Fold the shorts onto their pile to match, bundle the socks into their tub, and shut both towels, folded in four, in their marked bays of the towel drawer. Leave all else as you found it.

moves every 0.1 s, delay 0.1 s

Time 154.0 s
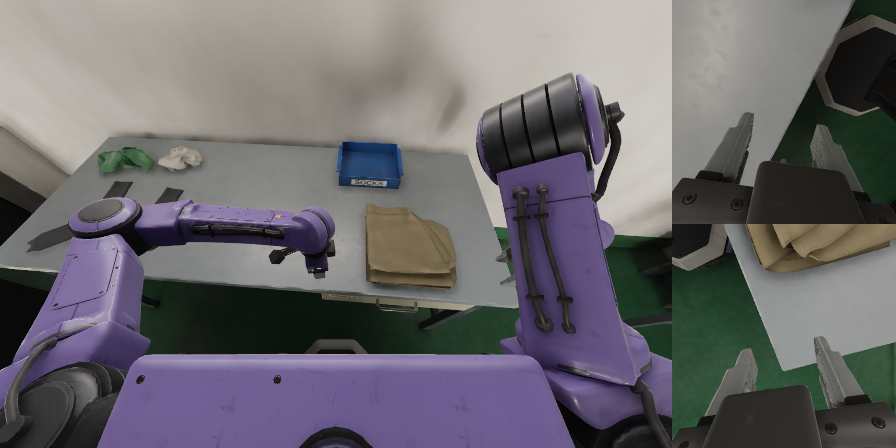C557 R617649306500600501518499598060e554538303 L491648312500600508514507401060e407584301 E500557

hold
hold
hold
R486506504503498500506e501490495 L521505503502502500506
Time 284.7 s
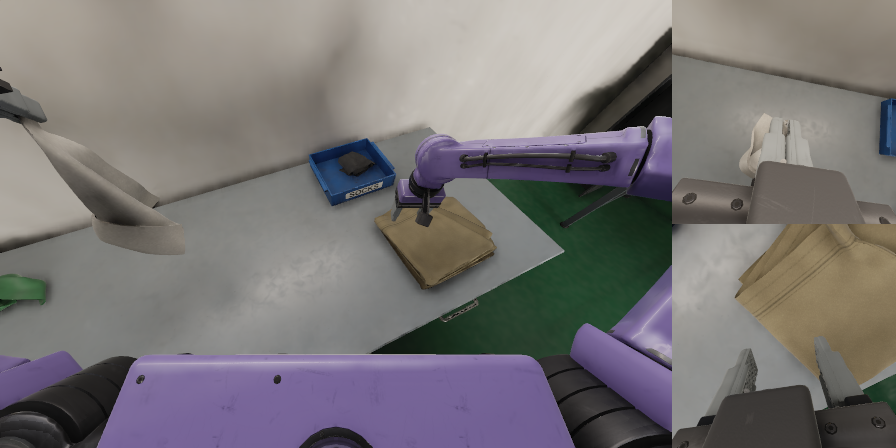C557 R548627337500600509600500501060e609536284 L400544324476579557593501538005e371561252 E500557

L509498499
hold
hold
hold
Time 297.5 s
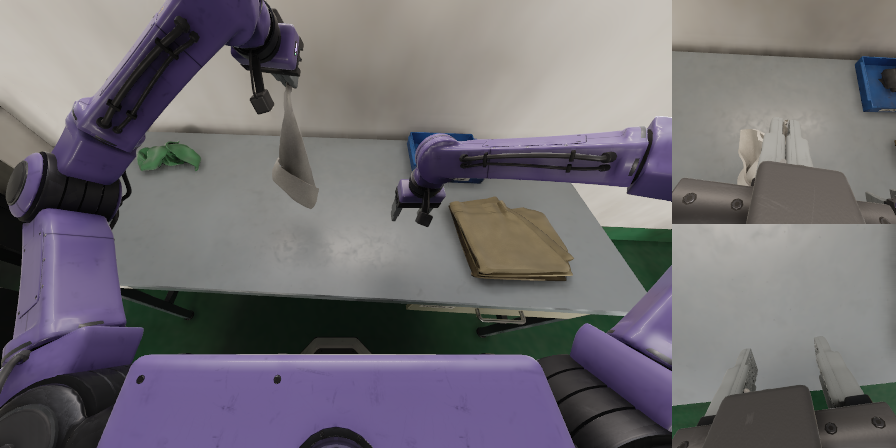C557 R548627337500600509600500501060e609536284 L482557372520573566595501470005e409563302 E500557

L527510491497525501500e507514505
L527511490497525501500e508513505
L525512490497525501500e508513505
L524512489497525501500e505507503
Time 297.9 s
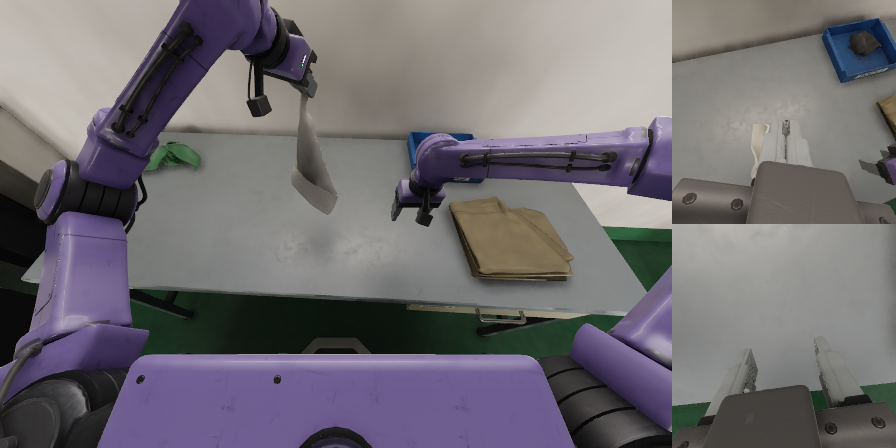C557 R548626337500600509600500501060e609536284 L491560369537575555583500444005e411567304 E500557

L523512488498525501500e503504502
L523513487498524501500e504505502
L524514486499524501500e508509504
L525515485499525501500e511514504
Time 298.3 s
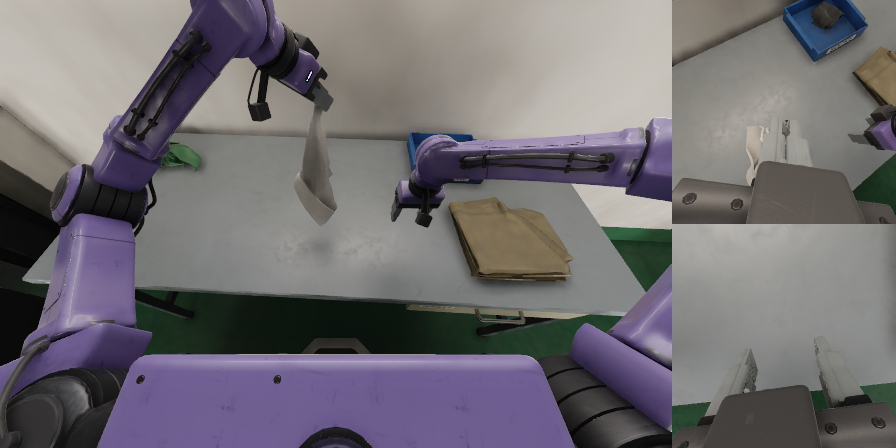C557 R548627337500600509600500501060e609536284 L499565365549577541564500423005e413570305 E500557

L525515484500525501500e509510503
L524515484500525501500e508504503
L522516484500525501500e508506503
L520517484499525501500
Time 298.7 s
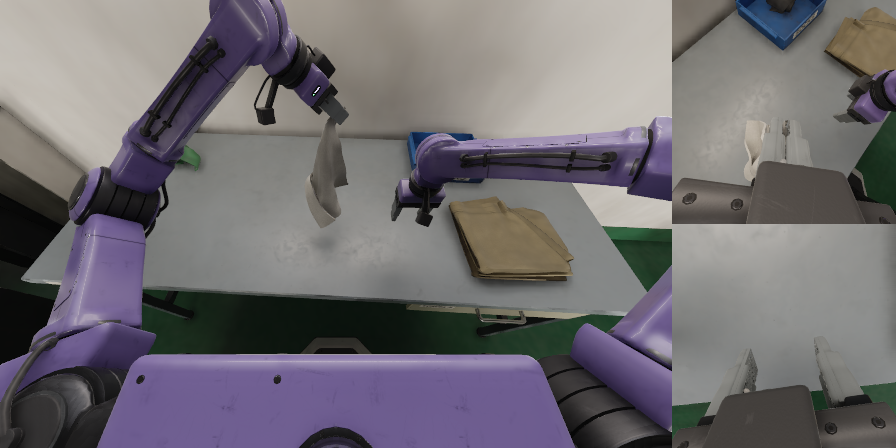C557 R548627337500600509600500501060e609536284 L507570360557578526540501408005e416572306 E500557

L518519484499525501500
L514519487499525501500
L511520488499524501500
L503521492499518501500e507515501
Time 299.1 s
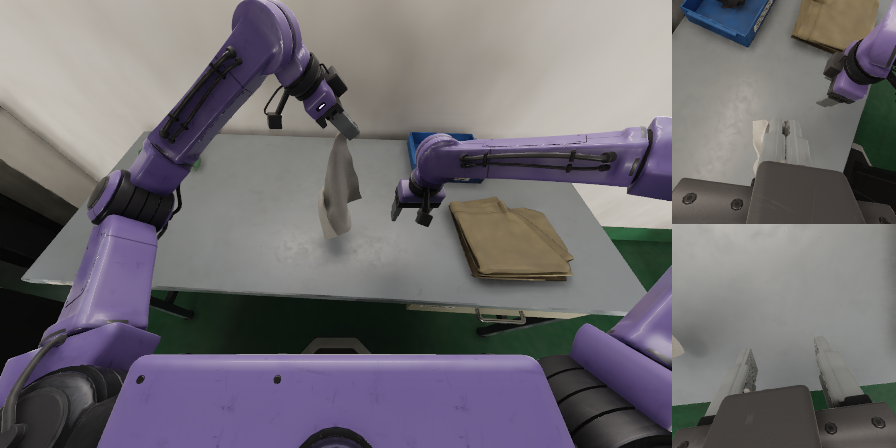C557 R548627337500600509600500501060e608536284 L512576355561579508512500401005e420575307 E500557

L497523495500512501500
L487525497500506502500
L479528498500502502500
L470530498500500502500e476519489
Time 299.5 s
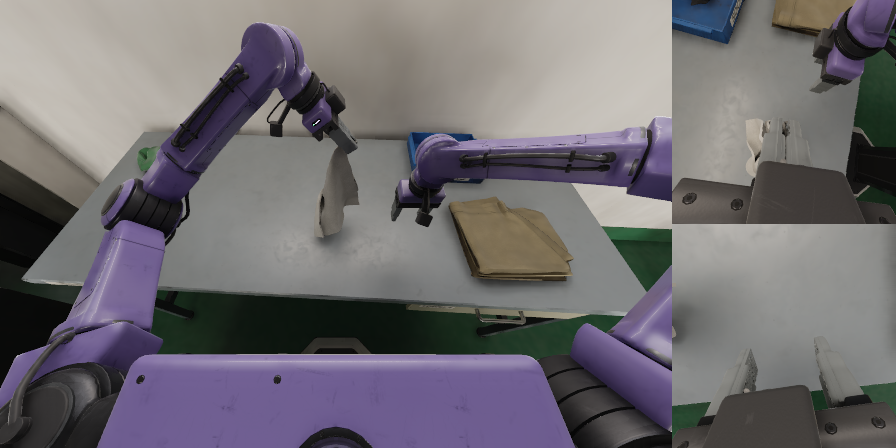C557 R548627337500600509600500501060e608536284 L509584354560580501502500400005e418581306 E500557

L464531498500500502500
L458532499500500503500e466511483
L455532500e464507481
L453533500499500503500e465508479
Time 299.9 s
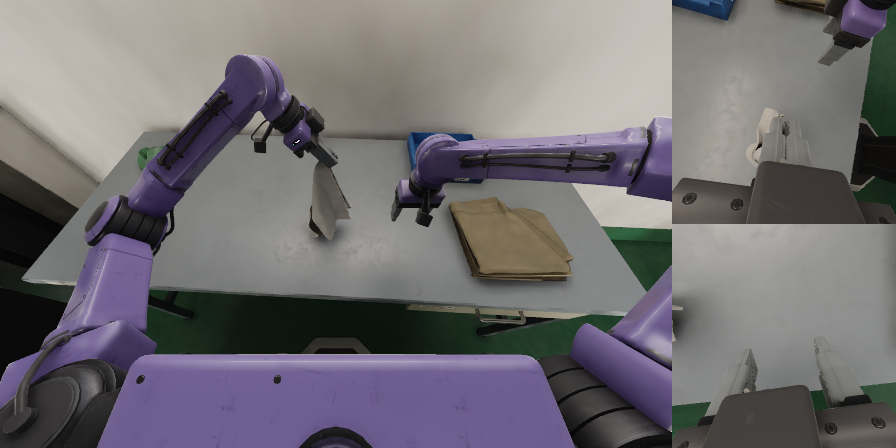C557 R548627337500600509600500501060e609536284 L497595353558581502502501400005e407585301 E500557

L452533500e467511477
L454533499499500502500e471513477
L455533499500500502500
L458533498500501503500e474505477
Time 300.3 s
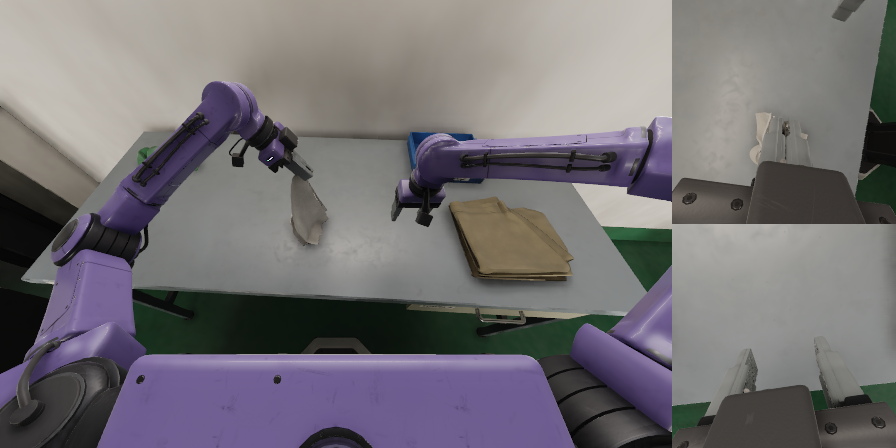C557 R548627337500600509600500501060e609536284 L481606353557582501502500400005e397589293 E500557

L459532498e475501477
L461531497499500503500e478501478
L462530498499500503500
L463530499
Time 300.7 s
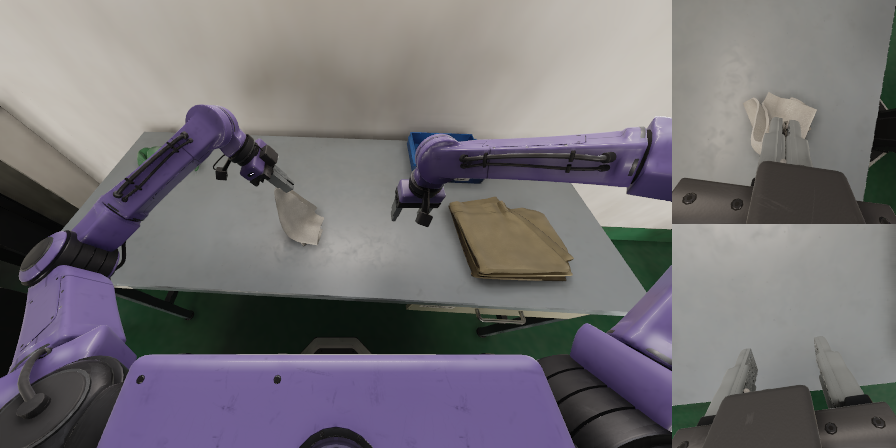C557 R548627337500600509600500501060e609536284 L468616352554584501502500400005e389590285 E500557

L463531500500500503500
L463531500
L462531499500500503500e488506482
L462530499e489506483
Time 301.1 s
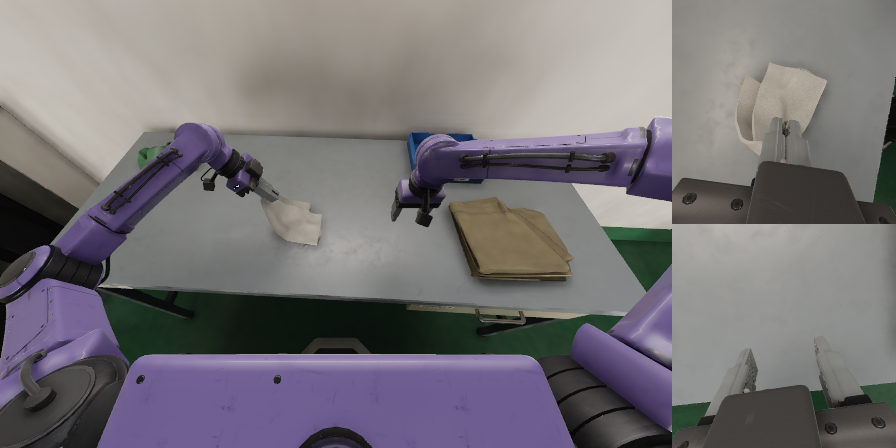C557 R548627337500600509600500501060e609536284 L456627352552585501502500400005e385592279 E500557

L462530499500500503500e490506483
L463530498500500503500
L463529498500500503500
L462529498500500503500e491495488
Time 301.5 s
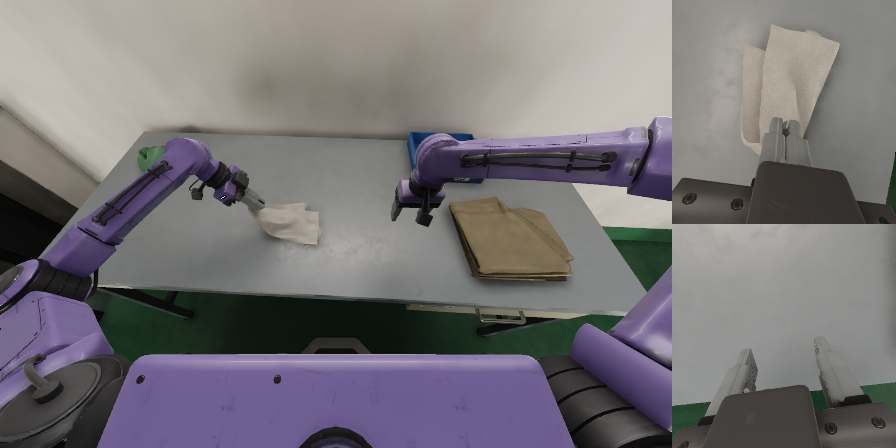C557 R548627337500600509600500501060e609536284 L444636352550587501502500400005e382593274 E500557

L461529499
L461529500500500503500
L464528500
L475520500
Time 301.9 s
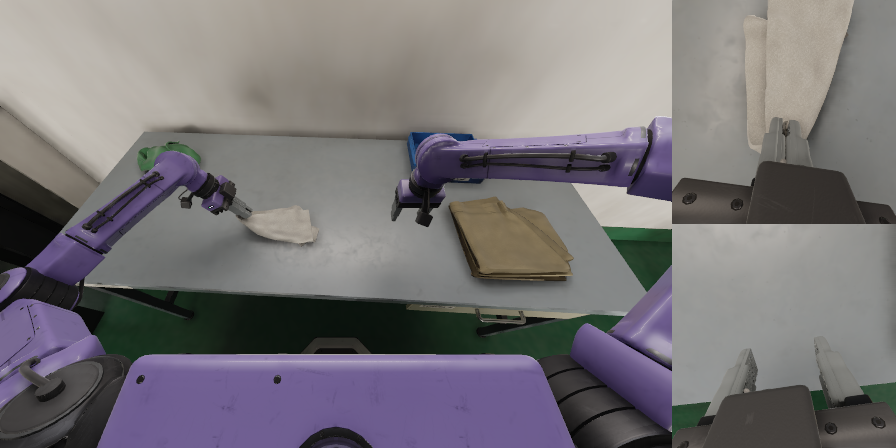C557 R548627337500600509600500501060e609536284 L431646352547588501502500400005e379592270 E500557

L487511500
hold
hold
hold
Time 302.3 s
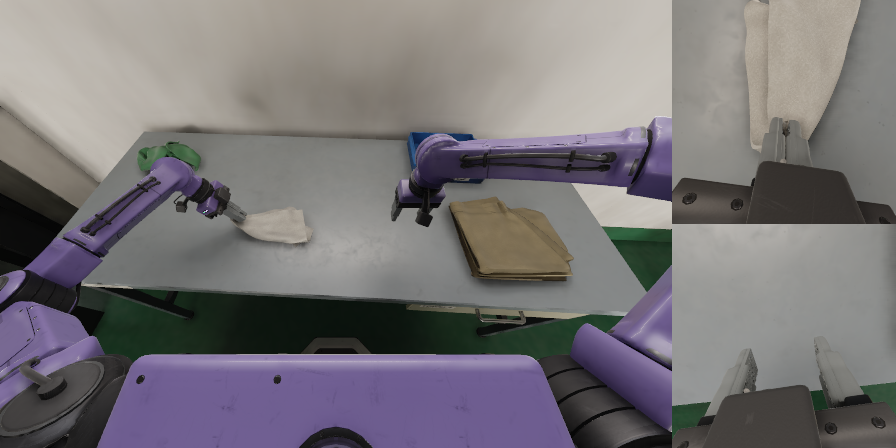C557 R548627337500600509600500501060e609536284 L428649351547588501502500400005e379592270 E500557

hold
R482501505500494501500
R464502509501488502503
R449503513501483502500e469504528
R443504513501482502496e467507529
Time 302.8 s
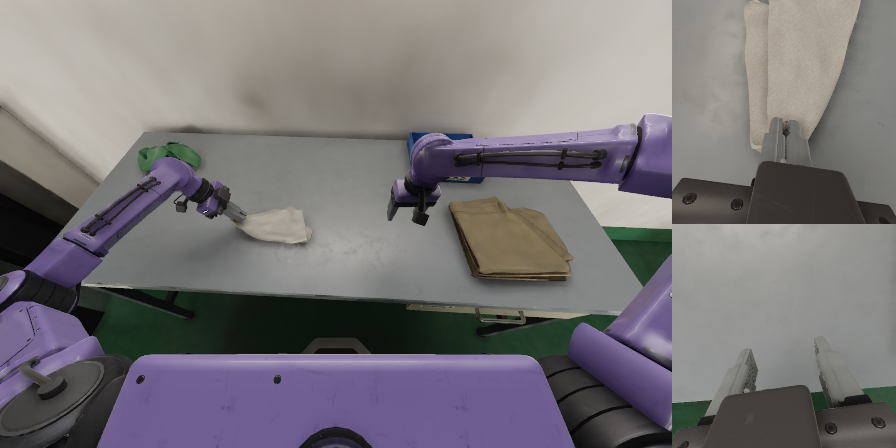C557 R541627339498600509600501509063e603536289 L428649352547588501502500400005e379592270 E500557

R442505514501481503500e465510529
R442505513501481503500e464512528
R442505513501481503500e463514526
R442506513501481503500e463516524
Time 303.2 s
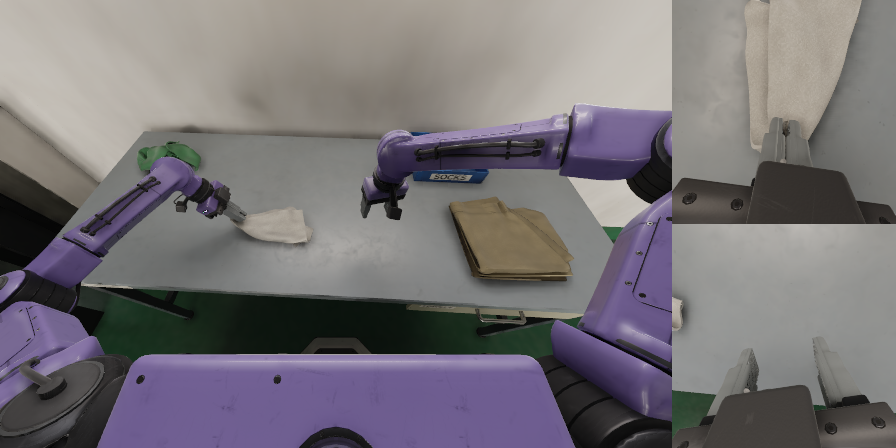C557 R523629343495599509595503530058e591540298 L428649352547588501502500400005e379592270 E500557

R442506514502481504500e462518522
R442506514502481504503e462519520
R443506514502481504500e461521518
R443505514501481503496e459523516
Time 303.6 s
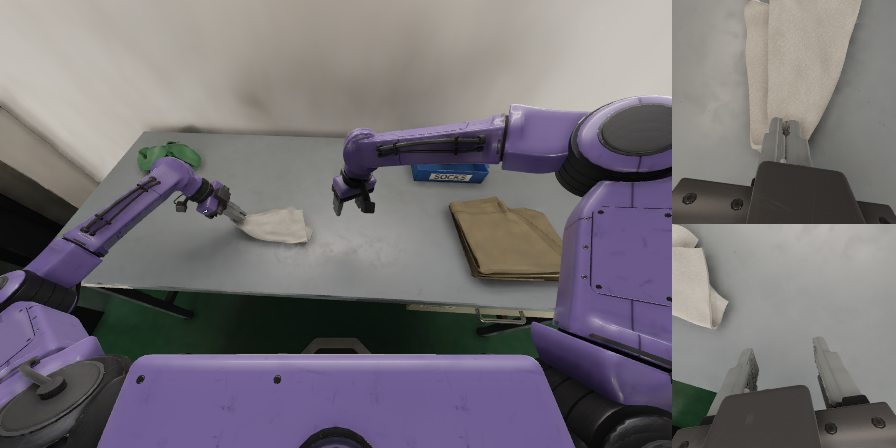C557 R504631347489599508587505550061e578546305 L428649351547588501502500400005e379592270 E500557

R444506514501482503500e458525514
R443506513501482503500e456526511
R443506512502481503500e455527508
R443505512502481503500
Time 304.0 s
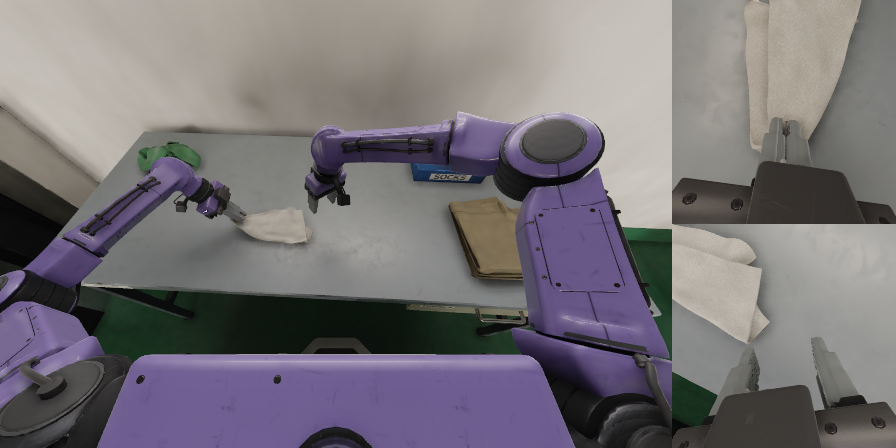C557 R486633351485599506574507567055e563554309 L428649351547588501502500400005e379592270 E500557

R444505513502481503500
R447505514502482503500
R462504510501487503503
hold
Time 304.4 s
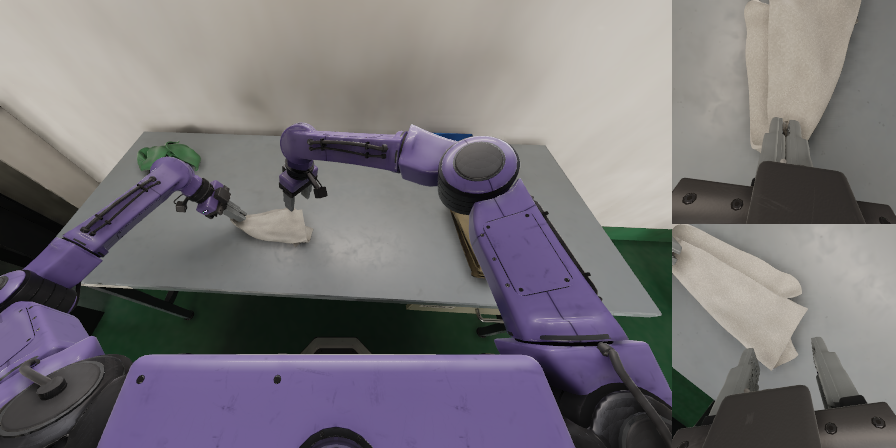C557 R468634355481598503558508581055e546563308 L428649351547588501502500400005e379592270 E500557

R493501502
R499500501501500501496
hold
hold
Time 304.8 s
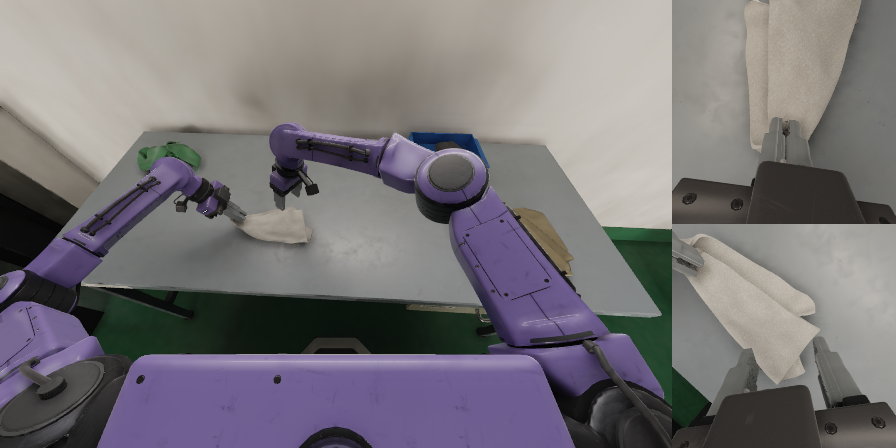C557 R464635356480598503555509583054e544565308 L428649352547588501502500400005e379592270 E500557

hold
hold
hold
R507501501496505503500
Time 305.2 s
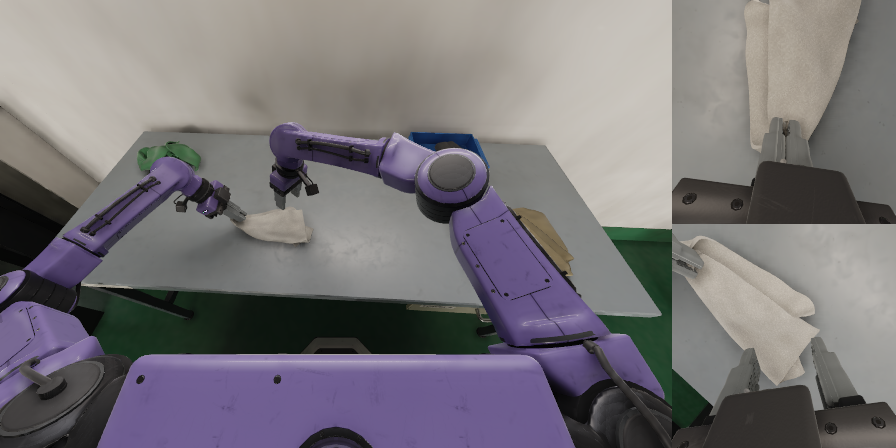C557 R464635356480598503555509583054e545564308 L428649351547588501502500400005e379592270 E500557

R513502502492511506503
R518503503489515509500
R518503503488517510495e530510506
R517505504488517511500e528512506
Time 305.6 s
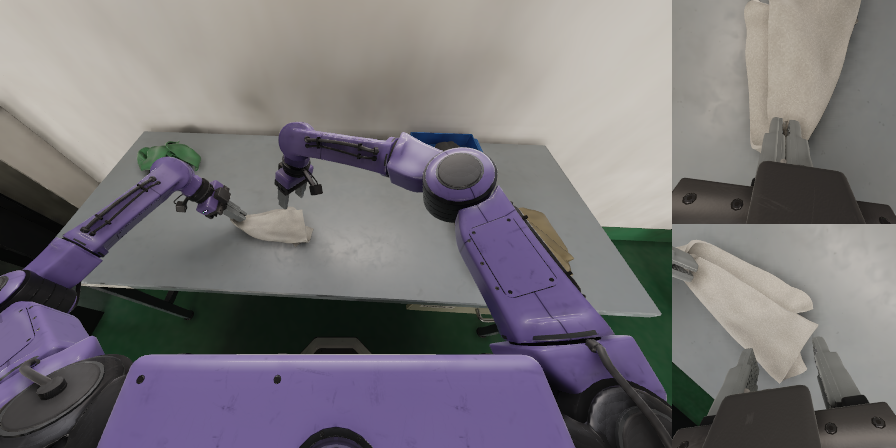C557 R468635357473596498563519575057e552566310 L428649351547588501502500400005e379592270 E500557

R515507503488517511500
R513508504488517511500 L500500499
R511509503488517511500
R509510504488517510500
